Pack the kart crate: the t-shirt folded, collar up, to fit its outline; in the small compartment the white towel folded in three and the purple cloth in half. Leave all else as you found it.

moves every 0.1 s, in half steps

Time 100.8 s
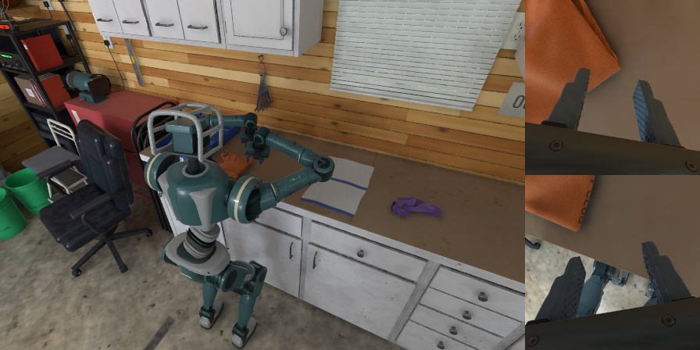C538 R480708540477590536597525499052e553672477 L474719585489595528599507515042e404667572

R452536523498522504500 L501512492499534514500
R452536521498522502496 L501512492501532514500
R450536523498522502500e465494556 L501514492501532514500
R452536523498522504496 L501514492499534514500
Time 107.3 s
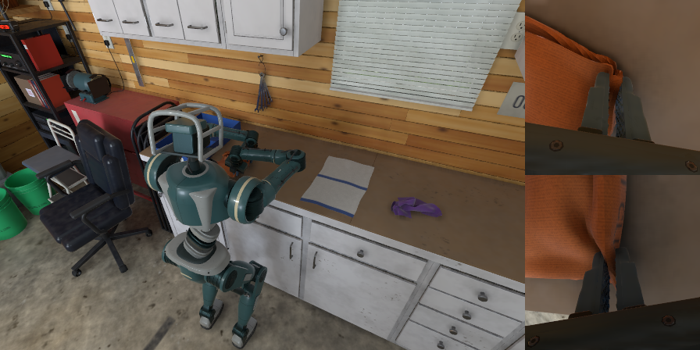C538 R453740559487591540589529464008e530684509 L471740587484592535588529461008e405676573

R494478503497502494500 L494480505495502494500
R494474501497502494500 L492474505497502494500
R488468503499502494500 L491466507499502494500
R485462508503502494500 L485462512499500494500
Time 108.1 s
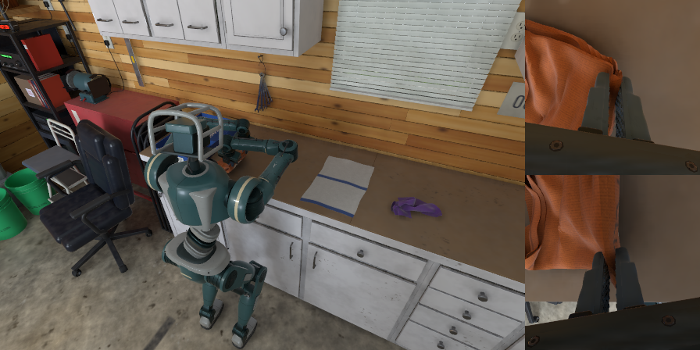C538 R448725562496590543590522462008e521675513 L465726591495594533589520459008e393670575

R483462510503502494500e475468509 L483462512501502492500
R485460510505502493500e475466507 L483462512501500492500
R483460510505500493500e475470507 L483460510501500492500
R483462510503500494500 L485460510501502494500
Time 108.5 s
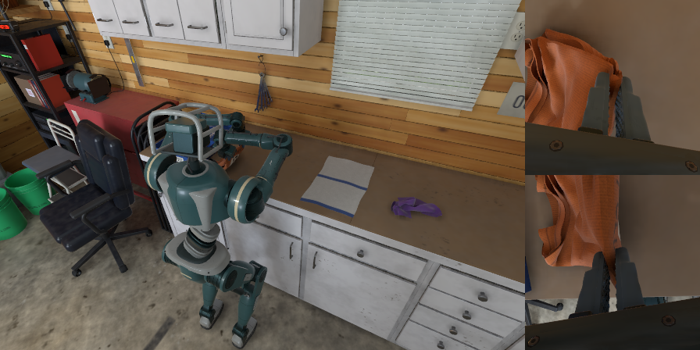C538 R445717564501589546591518462008e516668515 L461717593500594534590515458008e386667575

R485462510503502494500 L483462512501502494500
R485462510504502496500 L483462512499500492500
R483460508505502493500 L483460512499500492500e469484495
R485460510505502493500 L485460512501502492500e473484495
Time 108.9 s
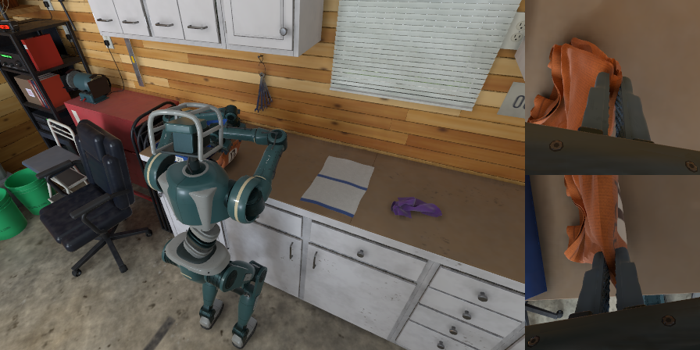C538 R441708566506587548591515461008e510663516 L458708596506594534590510458008e380664575

R493458509505500493500 L493458511503502492500e479484494
R503456508507500493500 L501456512503502490500
R507454507509502493500 L507456511503502490500
R505454510509502493500 L505456512503502492500
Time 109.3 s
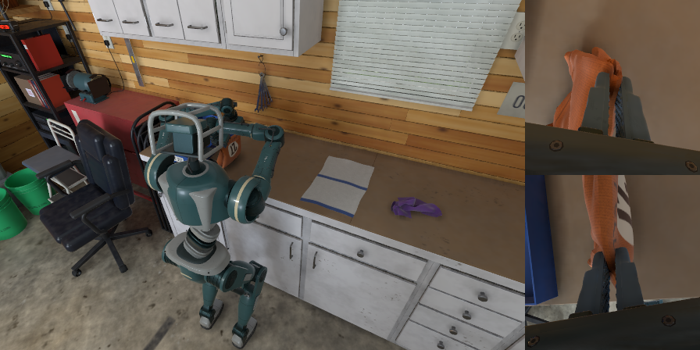C538 R442699568511584553591513461008e507657515 L458699598513593535590504456008e376661574

R505456510507500493500 L505454512503500492500
R507454509507500493500 L505454512503500490500
R507452509509502493500e493470489 L507454509503502490500
R509454509510502495500e495470486 L507456511505502489500
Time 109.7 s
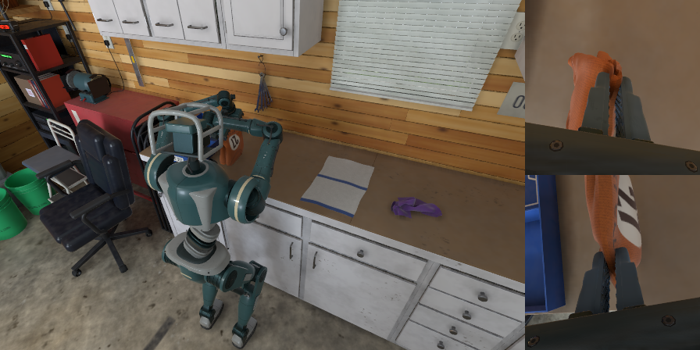C538 R443689570515580558591511461008e505652514 L459689600519591537590499456008e375659573

R521464508508502495500 L519464512505502489500
R533472509508500495500 L533472511505500491500
R539476510507500493500 L541478512503500492500
R539478510505502493500 L541478510503502492500
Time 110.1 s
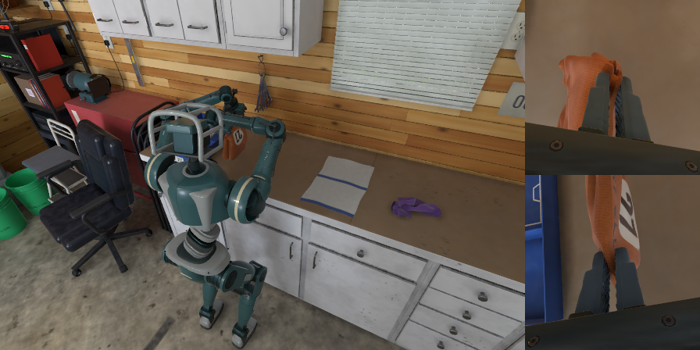C538 R450683573519576562592509461008e508649511 L466683603525589539589495455008e379657572

R537478510506502495500 L539478510505502489500
R539476510508502495500 L539478512505502489500
R539476510508500495500 L541478512505500491500
R539476510507500493500 L539478512505500491500
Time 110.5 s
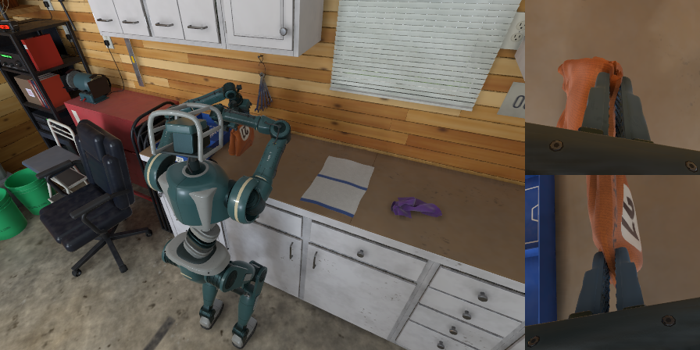C538 R459678575522572566592508461008e513648508 L474678605531585542588491454007e386656572

R539476508507502493500 L539476512505502489500e523488494
R539478508508502495500 L539478512505502489500
R541484510506502497500 L543486510503500492500
R545494509504500498500 L547494509503500492500
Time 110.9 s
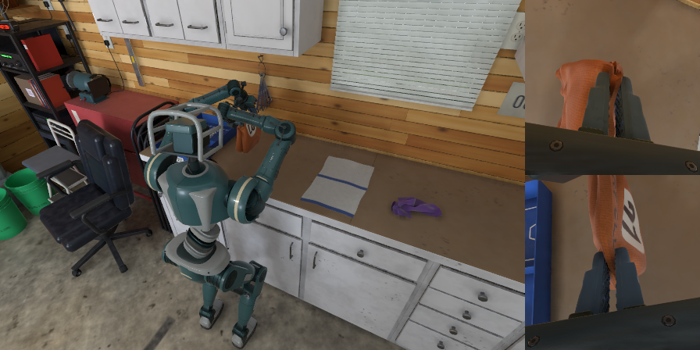C538 R468674577525568569591507460008e518647505 L483674607537582543587486453007e392654570

R549498509504500496500 L549498511503502494500
R549498507504500496500e530502481 L549498511503502494500
R547498507504500498500e528502481 L549500511501502492500
R547496507504500498500e528506481 L547500511501500492500
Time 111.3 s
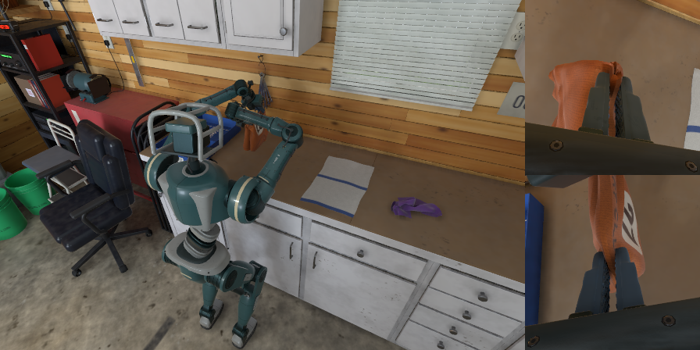C538 R478673579526566570591506460008e525648501 L494674609541580543586482452007e401655569

R547498509504500498500e528508481 L547498511503500494500
R547498509506502497500 L549498509503502494500
R547498507506502497500 L549498509503502492500
R547498507504500496500 L547498511503502492500
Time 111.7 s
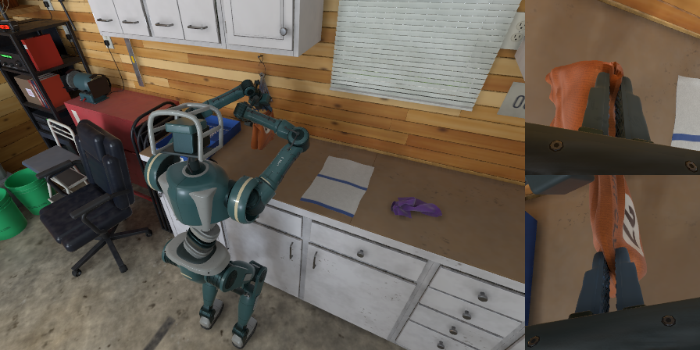C538 R489673581528563572591506459008e531650497 L504673611545577544584479450007e410656566

R547498507504500496500 L549498511503500494500
R545498507504500498500 L547498509503500494500
R528498503 L529500507
L509500505
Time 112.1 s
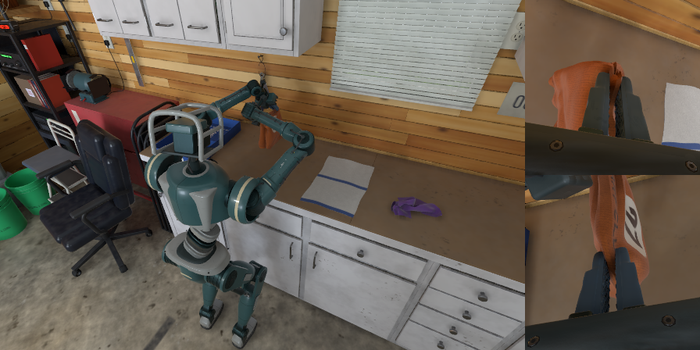C538 R497673582529561573591505460008e536652494 L512673612548576545583477450007e419657562

hold
hold
hold
hold
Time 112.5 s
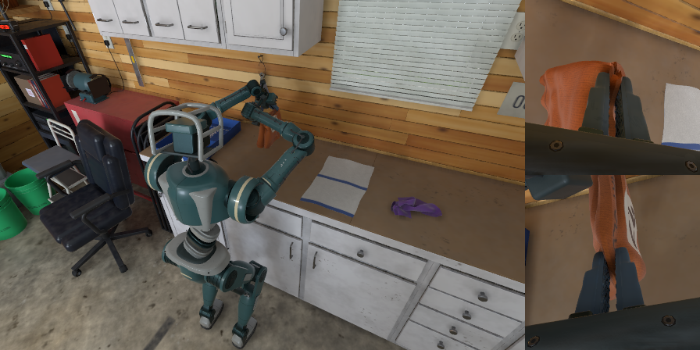C538 R496673582529561573591505460008e536652494 L512673612548575545583477450007e419657562

hold
hold
hold
hold
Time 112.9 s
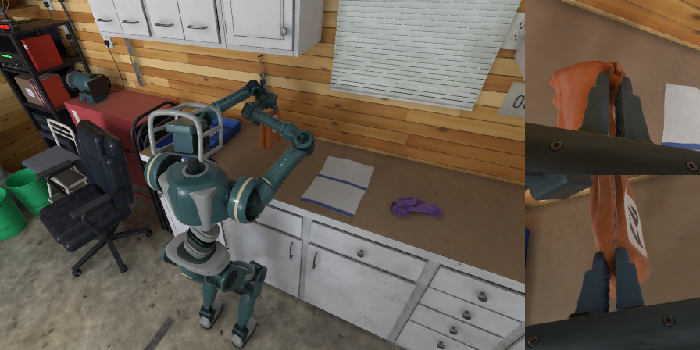C538 R496673582529561573591505460008e536652494 L512673612548575545583477450007e419657562

hold
hold
hold
hold
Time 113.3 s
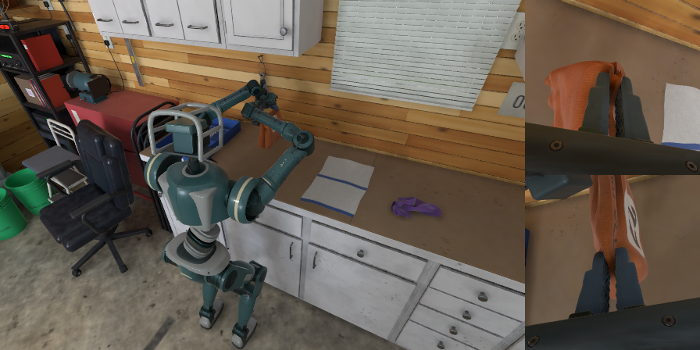C538 R496673582529561573591505460008e536652494 L512673612548575545583477450007e419657562

hold
hold
hold
hold
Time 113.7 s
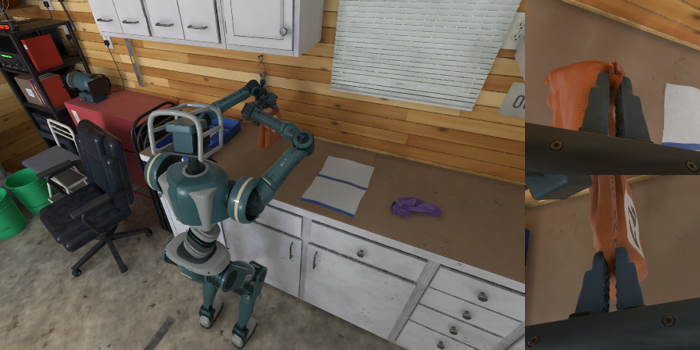C538 R496673582529561573591505460008e536652494 L512673612548575545583477450007e419657562

B500502500
B500505500
B500508500
B500511500
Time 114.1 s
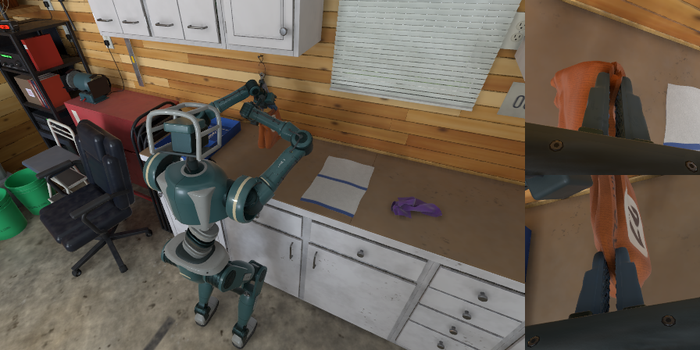C538 R494673584529561573591505460008e534652494 L510673613548575545583477450007e418657562

B500514500
B500517500
B500520499
B500522499
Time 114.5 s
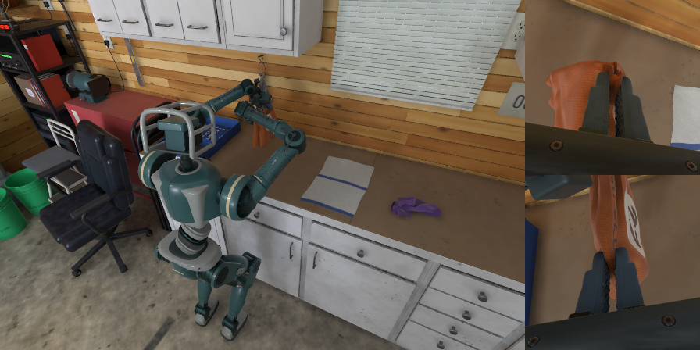C538 R488673587529561573591505459008e528652498 L503673617548575545583477449007e411657566

B500525500
B500527500
B499529499
B499531499
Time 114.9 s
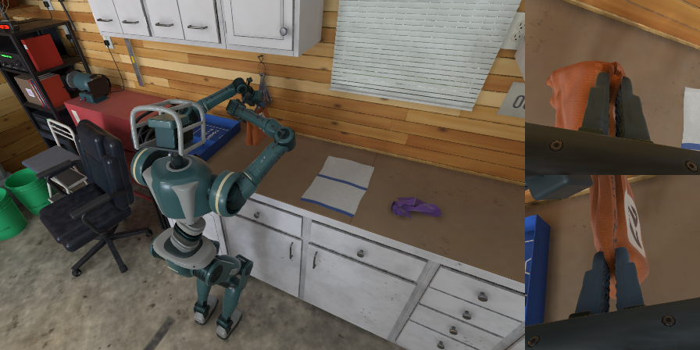C538 R477673592529561573591505459008e517652503 L493673622548575545583477449007e401657571

R498498498 B500533500
B500535500
B500536500
B500537499
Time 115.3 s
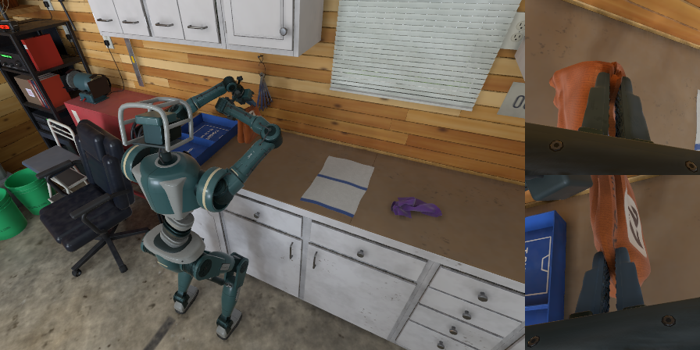C538 R463673600529561573591505459008e504652510 L479673629548575545583477449007e388657578

B500538499
B500539499
B500539500
B500540500
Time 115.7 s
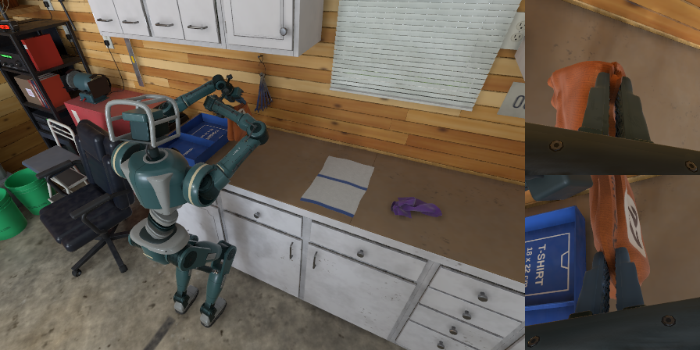C538 R449673607530561573591505459008e489652517 L464673637548575545583477449007e373657586

B499540499
B499539499
B500539499
B500538500
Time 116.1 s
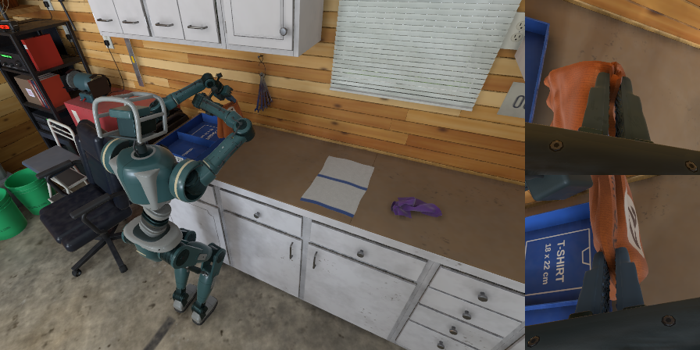C538 R434673615530561573591505459008e474652525 L450673644548575545583477449007e358657594

B500537500
B500536499
B500534499
B500533500
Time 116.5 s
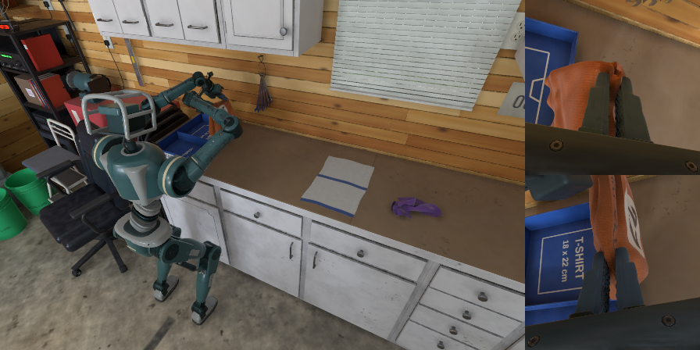C538 R420673622530561573591505459008e460652532 L436673652548575545583477449007e345657601

B500531500
B500529499
B499527499
B499525500
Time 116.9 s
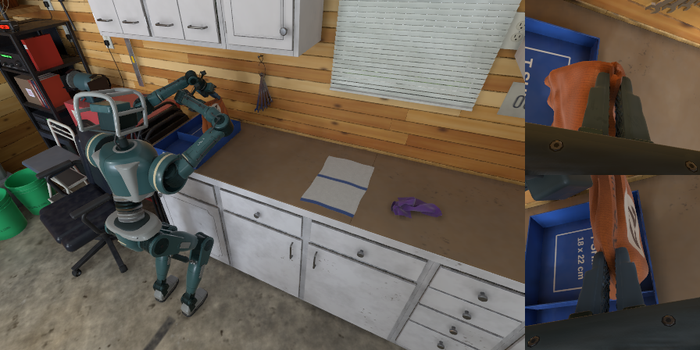C538 R410673628530561573591505459008e449652538 L425673657548575545583477449007e333657607

B500522500
B500519500
B500516500
B500513500
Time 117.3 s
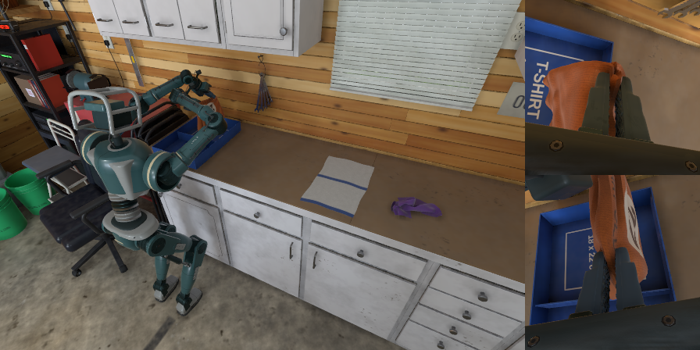C538 R402673631530561573591505459008e441652542 L418673661548575545583477449007e326657611

B500511499
B500508499
B500505500
hold
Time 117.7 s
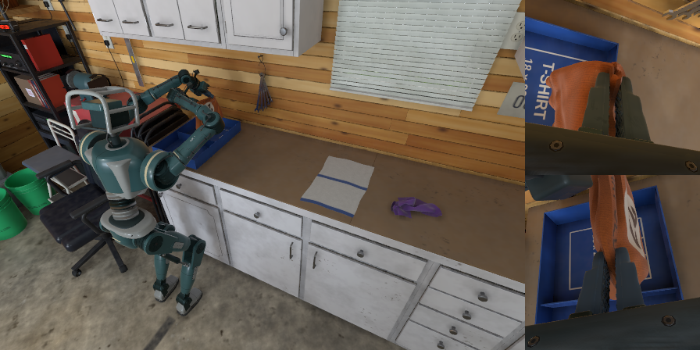C538 R400673633530561573591505458008e438652543 L416673662548575545583477449007e323657613

hold
R498500498
hold
hold
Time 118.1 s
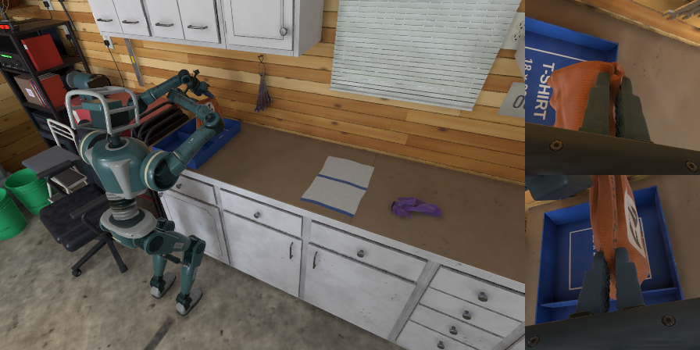C538 R400673633530561573591505458008e438652543 L416673662548575545583477449007e323657613

R500500500 L500500500
hold
hold
hold
